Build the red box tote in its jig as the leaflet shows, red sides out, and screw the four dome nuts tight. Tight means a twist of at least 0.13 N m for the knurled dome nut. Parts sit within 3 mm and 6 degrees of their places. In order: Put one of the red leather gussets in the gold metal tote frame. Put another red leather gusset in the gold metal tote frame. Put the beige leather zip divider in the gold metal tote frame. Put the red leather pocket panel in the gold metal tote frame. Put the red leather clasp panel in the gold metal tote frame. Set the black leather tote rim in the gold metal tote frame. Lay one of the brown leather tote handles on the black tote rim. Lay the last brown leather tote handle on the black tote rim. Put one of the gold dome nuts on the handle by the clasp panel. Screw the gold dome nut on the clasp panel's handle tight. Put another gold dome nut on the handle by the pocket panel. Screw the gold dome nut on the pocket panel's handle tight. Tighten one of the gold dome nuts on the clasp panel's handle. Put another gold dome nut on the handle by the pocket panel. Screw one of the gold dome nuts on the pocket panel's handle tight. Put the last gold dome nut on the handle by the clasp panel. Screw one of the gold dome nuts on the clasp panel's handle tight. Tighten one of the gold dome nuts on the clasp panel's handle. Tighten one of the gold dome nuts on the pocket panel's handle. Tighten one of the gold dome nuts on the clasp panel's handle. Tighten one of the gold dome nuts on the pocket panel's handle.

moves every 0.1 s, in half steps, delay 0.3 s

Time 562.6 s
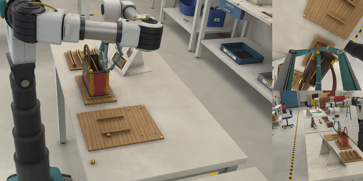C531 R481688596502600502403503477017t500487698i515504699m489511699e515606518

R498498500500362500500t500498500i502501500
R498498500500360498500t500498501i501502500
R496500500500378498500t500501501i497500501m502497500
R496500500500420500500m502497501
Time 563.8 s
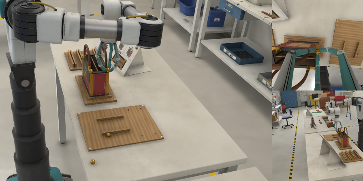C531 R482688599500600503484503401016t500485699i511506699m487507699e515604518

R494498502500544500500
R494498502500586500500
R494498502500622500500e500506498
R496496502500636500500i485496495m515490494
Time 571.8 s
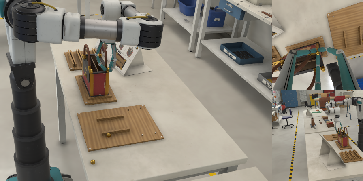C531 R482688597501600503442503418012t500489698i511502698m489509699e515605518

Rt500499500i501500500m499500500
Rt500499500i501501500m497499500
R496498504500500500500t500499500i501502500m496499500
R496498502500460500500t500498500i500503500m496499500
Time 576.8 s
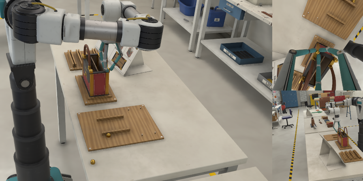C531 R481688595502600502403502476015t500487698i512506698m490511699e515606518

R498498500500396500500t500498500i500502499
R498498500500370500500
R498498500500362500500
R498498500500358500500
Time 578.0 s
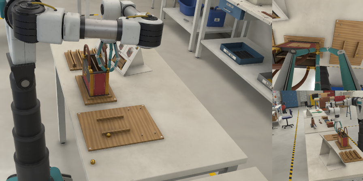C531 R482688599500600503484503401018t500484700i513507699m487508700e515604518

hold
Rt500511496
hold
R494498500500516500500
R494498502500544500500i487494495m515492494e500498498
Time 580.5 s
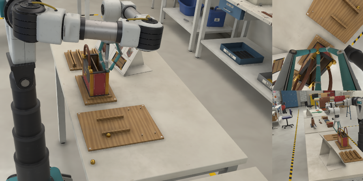C531 R481688596502600502407502463013t500488698i512505698m489509699e515606517

R496498504500502498500t500499500i501501500m499501500
Rt500498500i501501500m498501500
R496498502500482500500t500498500i501501499m497501500
R496498500500446500500t500497500i501502499m497501500
R496498500500412500500t500497500i501502499m497501500e502488496
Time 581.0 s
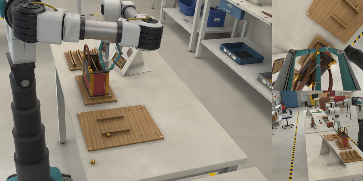C531 R481688596502600502407503464016t500487698i514505699m489510699e515606518

R498498500500390500500
R498496500500382500500t500498501i501501501m498500500
R498496500500382500500t500498501i501502501m498500500
R498496500500402498500t500502501i498500501m503496500
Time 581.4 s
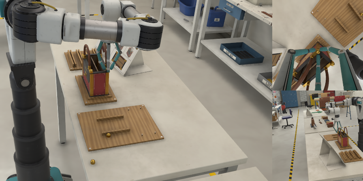C531 R482688596502600502417503444021t500484698i516507698m486511699e515606518

R496498500500438498500t500504501i496499501
Rt500504500
Rt500503500i496498500m503498500
Rt500504498i495498498m505497498
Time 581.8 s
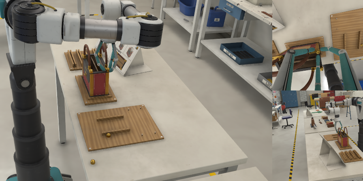C531 R482688598500600503467503406025t500482699i516509699m484511699e515604518

Rt500508497i490495496m510494496
Rt500512496i485492494m515491494
Rm515491494
Ri486492494m515491494
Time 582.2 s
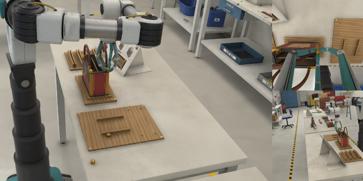C531 R482688599500600503479503402014t500488698i512507699m488507699e515604518

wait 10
Rm516492494
hold
hold
hold
hold
hold
Rt500506498i491495497m510493496
hold
hold
hold
hold
hold
hold
Rt500507498i489494496m512494496
hold
Rt500508497m513493495
hold
hold
hold
hold
Ri488494496m513492495
hold
hold
Ri488493495
hold
hold
hold
hold
hold
hold
hold
hold
hold
Ri488494496m513491495
hold
hold
hold
hold
Ri487493495m514492494
hold
Rt500509498m515491494
Rt500509497i486493494
hold
hold
hold
hold
hold
hold
R496498502500538500500
R496498502500574500500m516491493
R498498502500604500500
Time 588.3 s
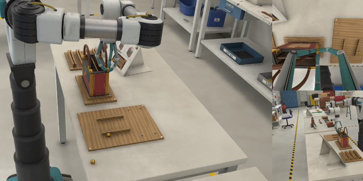C531 R482688599500600503479503402013t500488698i511507699m489507699e515604518

R498498502500614500500e501504492
R498496500500618500500
R498496500500612500500i483495494m514491494
R496498500500582500500
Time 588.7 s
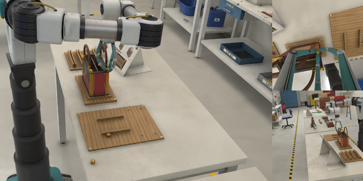C531 R482688598501600503450503413012t500489698i513505699m490507699e515605518

R496498500500546500500
hold
hold
hold
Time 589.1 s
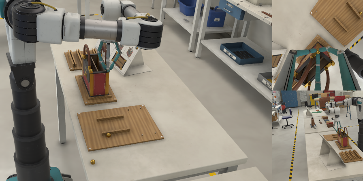C531 R481688596502600502409503458012t500489698i513505699m490507699e515605518

Rt500509497i483496494m513490494
hold
hold
hold
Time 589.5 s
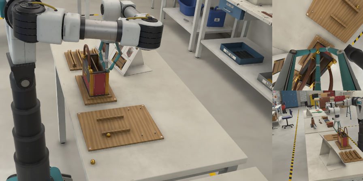C531 R481688596502600502406503465012t500488698i513505699m490507699e515605518

hold
Rt500505498i491498497m507495497
R494498500500502500500t500501500i500500501m501500500
Rt500499500i501501500m499501500
R494498500500496500500t500499500i501501500m498501500
R496498500500464500500t500498500i501502500m498501500
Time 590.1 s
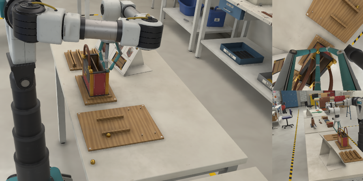C531 R481688596502600502407503465013t500488698i513506699m489507699e515605518

R496498500500426500500t500498500i502502500m497501500
R498498502500398500500t500497500i503502500m497502500
R498498502500384500500
R498498502500380500500t500498500m498501500
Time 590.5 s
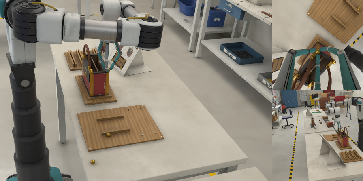C531 R481688596502600502410503457018t500485699i515507699m487508699e515605518

R498498502500386500500t500502501i497500500m501499501e502488496
R498498502500418498500t500503501i495499500m503498501
Rt500504500
Rt500501500i499500500m501499500
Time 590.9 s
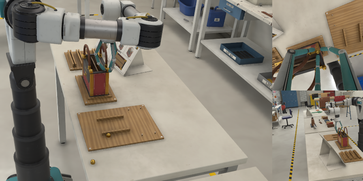C531 R482688598500600502453502412024t500482699i517508699m484510699e515605518

Rt500505498i495497498m505496498
Rt500509497i489493496m510493496
Rt500512496i485491494m515491494
R496498500t500507498i490494496m509495496
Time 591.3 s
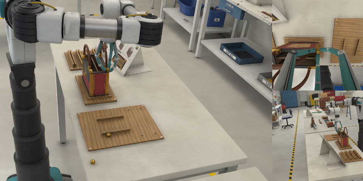C531 R482688599500600503479503402018t500486699i514508700m487508700e515603519

Rt500506498
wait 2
R498498500500538500500
R498498500500574500500
R498498500500604500500
R496498500500614500500
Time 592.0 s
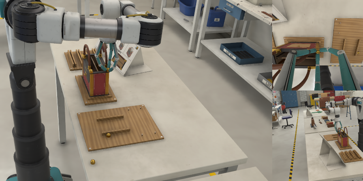C531 R482688599500600503479503402013t500488699i512508699m489506699e515603518

R496498500502618500500t500507498i489497497m508492497
R496498500502612500500
R496498500500582500500i487499497m507492497
hold
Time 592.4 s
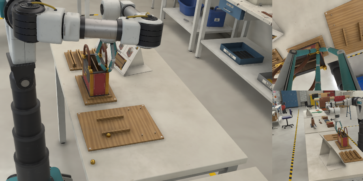C531 R482688597501600502437503422013t500488699i513505699m490508699e515604518

R496498500500518500500
Rt500508497i486500495m507491496
Rt500509497i484499495m508490496
Rt500511496i482499494m510489495
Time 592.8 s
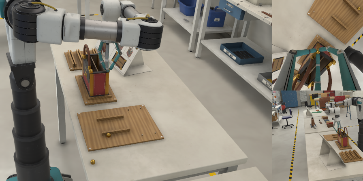C531 R481688596502600502407503463013t500488699i513505699m490507699e515606518

Rt500508497i487498496m509491496
Rt500503499i495499499m503497499
Rt500499500i501500500m500501500
R496498502500502500500t500499500i501501500m499501500
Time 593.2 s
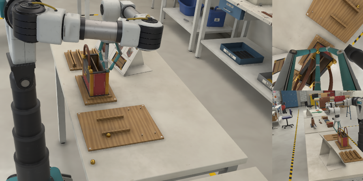C531 R481688596503600502406503465012t500488698i513505699m489507699e515606517

R496498502500498500500t500498500i501502500m498501500
R496498500500468500500t500498500i501502500m498501500
R496498500500430500500t500496500i503502500m496502500e502490496
R498498500498400500500t500497500
R498498502500386500500i502501500
R498498502500382500500t500498500i500502500m498501500
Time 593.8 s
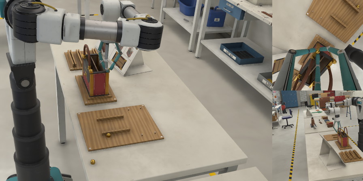C531 R481688596502600502408503462018t500485699i515506699m488508699e515606517

R498498502500384498500t500500501i497501501m501499501
R498498500500414498500t500503501i495500501m503498501
R496498500500450498500i495498500
Rt500505500i496498500m504497500
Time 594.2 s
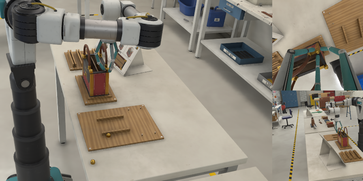C531 R482688597500600503444503417025t500482699i518508699m484510699e515604518

R498498500500496500500t500503499i495497498m505497498
Rt500507497i489494496m509494496
Rt500507497i488493495m510494496
R496498502
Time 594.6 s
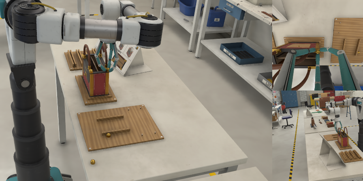C531 R482688598500600503479503402017t500485700i513508700m487508700e515604518

hold
hold
R496498502500536500500
R498498502500574500500
R498498502500604500500e500502496
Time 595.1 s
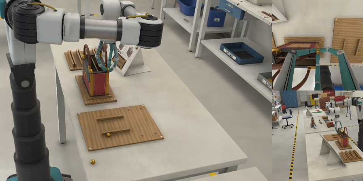C531 R482688598500600503479503402013t500487698i512507699m489506699e515604518

R498496502500614500500
R496496502500618500500i487497496m507491496
R496498502500612500500
R496498500500582500500t500506498i484500495m506489496
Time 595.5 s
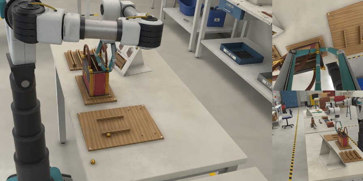C531 R482688597501600503443503418013t500487698i513504699m490508699e515605518

R496498500500546500500i484501495m506489496
Rt500508498i481501495m507487496
R496496500500506500500t500509497i480501494m509486495
Ri479501494
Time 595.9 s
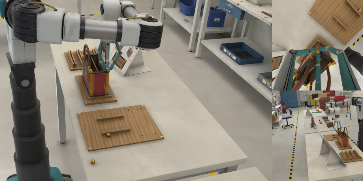C531 R481688596502600502408503460013t500487698i514503699m491508699e515605518

Ri479502494
hold
Rt500504498i490500497m505493497
R496498502t500499500i500499500m501500500
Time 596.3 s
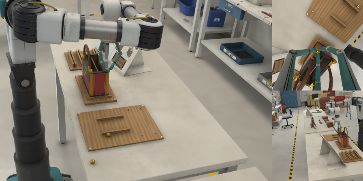C531 R481688596502600502406503465012t500488698i513503699m490507699e515606518

R496498502500502500500i501500500m499501500
Rt500499500i501501500
R496498500500482500500t500498500i501502500m498501500
R498498500500444500500t500497500i501502500m497501500
R498498500500408498500t500496500i503503500m496502500
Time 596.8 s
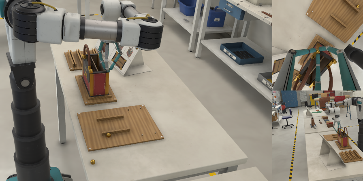C531 R481688596502600502406503465016t500486698i515503700m490508699e515606518

R498498500500386498500t500498500i503503500m496502500
R496498502500378498500t500498501i501504500m497501500
R496500502500374500500t500498501m497500500
R496500502500396500500t500503501i494500500m503497501e502490496
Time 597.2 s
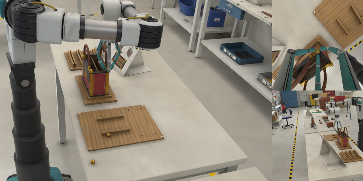C531 R482688596502600503422503438023t500482698i518506700m486510699e515605518

R498500500500434500500m503498500
R498498500t500505500i495498500m504498500
Rt500502499
Rt500507498i494496498m507496498
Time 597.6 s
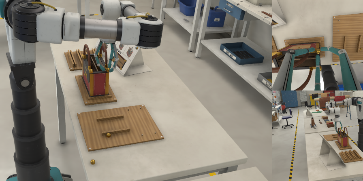C531 R482688599500600503475503403023t500482700i516508700m485509700e515604518

Rt500511496i489494495m513493495
Rt500514495i485492493m516491493
Ri485493494
Rt500506498i487494495m512495496
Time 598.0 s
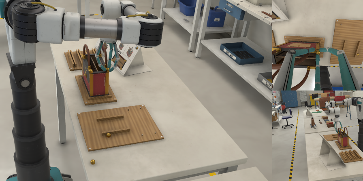C531 R482688599500600503482503402017t500485699i513507700m487507699e515603518

hold
R496496500500508500500m513495496
R496498500500542500500t500507498i486494495
R496498500500582500500
R496498500500612500500m513494495
R496498500500626500500i484496495
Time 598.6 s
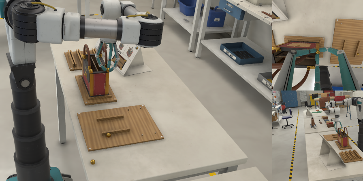C531 R482688599500600503482503402013t500488698i512506699m488505699e515603518

R498498500500632500500t500508498i482498495m511491495
R498496500500628500500i481501494m509488495
R496496500500592500500t500508497i481504495m508485495
R496498502500552500500i482507495m507482494
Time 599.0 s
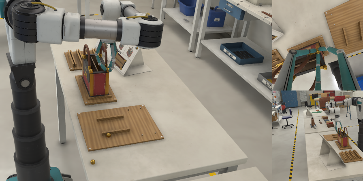C531 R482688597501600503436503424013t500488698i514501699m492509698e515605518

Ri482510496m505479494
R496498502
hold
Rt500506498i480504494m512488494
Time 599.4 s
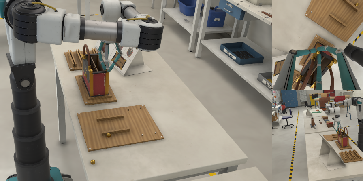C531 R481688595503600502405503470012t500489698i513498698m493512698e515606517

Rm513495496
Rt500503499i490500497m507497498
Rt500501500i499500500m501499500
R494498502500502500500t500499500i501501500m499500500
Rt500498500m498500500
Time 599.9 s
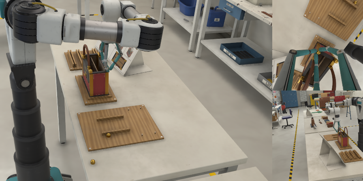C531 R481688596503600502404503473011t500490697i513504698m488501698e515606517

R496498500498484500500t500498500i501503500m497501500e502492496
R496498500498448500500t500498500m497501500
R496498500500412500500i501503500m497501500
R496498500500388500500t500499499i501501500
R498498500500378500500
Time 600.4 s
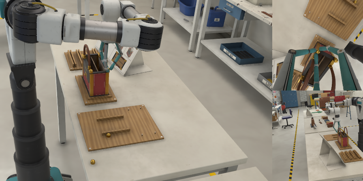C531 R481688596503600502404503472017t500486698i516504699m486501698e515606518

R498498500500376500500
R498498502500392500500
R498498502500430500500t500498501i501502500m499504500
Rt500497502i501503500m499506501
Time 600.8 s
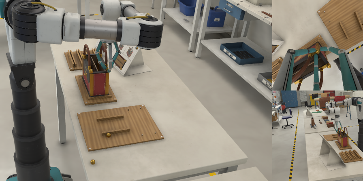C531 R482688597501600503432503427020t500485697i517506699m483502698e515605518

R498498500500488498500t500496502m499506501
Rm499504501
Rt500498501i500501501
R496498500500500500500t500500501i499500501m501501501
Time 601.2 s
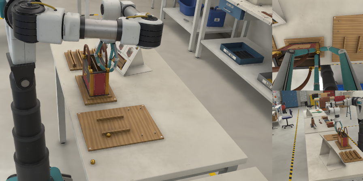C531 R482688598500600503473503404023t500483698i517508699m483505698e515604518

Rt500502499i496499499m504499499
Rt500501500i498500500m501500500
Rt500505500i495498500m504498500
R496498500500502500500t500503501i497498501
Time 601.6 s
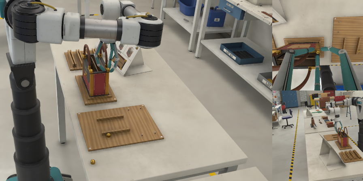C531 R482688598500600503475503403027t500480700i517509700m483509699e515604518

Rt500504500i496497500m504498500
Ri498499499m501499499
R496500502500502500500t500505498i493496497m506497498
Rt500503498i494497497m504498498
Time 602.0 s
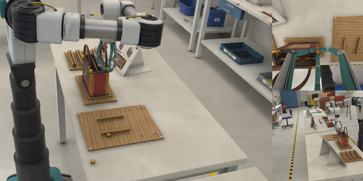C531 R482688598500600503474503403018t500485700i513508700m487507699e515604518

R496498502500502500500t500504499i494497498m504498499
hold
Ri493496498m505497499
Rt500504499i492495498
Rm505497498
